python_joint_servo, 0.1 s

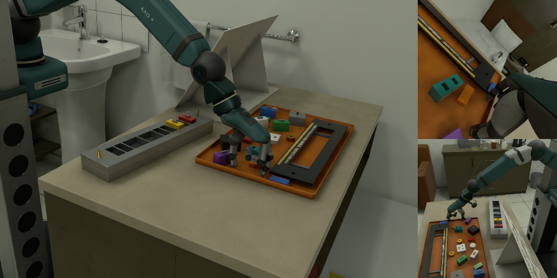R joints 92 54 71 17 -3, 53 -720 24, -3 0 -100, 1 -100 0, 35, tips 15 12 124, 15 81 125, 7 44 74. Torso joints 559. Base. Camera -727 -1008 475, 81 41 -43, 48 -88 6
arm.servo_j([1.599, 0.949, 1.246, 0.301, -0.047])
arm.gripper.move(0.035)
arm.move_thumb(0.015, 0.012, 0.124)
arm.move_index(0.015, 0.081, 0.125)
arm.move_middle(0.007, 0.044, 0.074)
torso.move(0.559)
base.move(0.000, 0.000, 0.000)

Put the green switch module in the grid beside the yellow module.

arm.servo_j([1.598, 0.951, 1.250, 0.296, -0.046])
